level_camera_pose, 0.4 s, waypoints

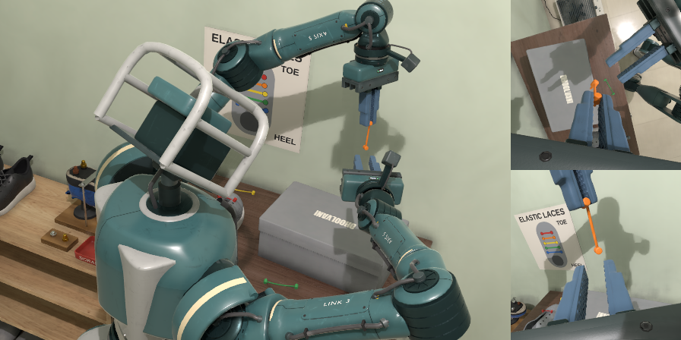R 268 715 1158, 2 5 100, 100 0 -2, 20. L 269 640 1206, 8 99 -11, -80 0 -60, 8. Base. Camera 1113, 4 54 84, 100 -7 0
R567679540502505600600500498020 L567660551508599489420500440008 B500500500

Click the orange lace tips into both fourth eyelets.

R569678544481506598598500519020 L567660551508599489420500440006
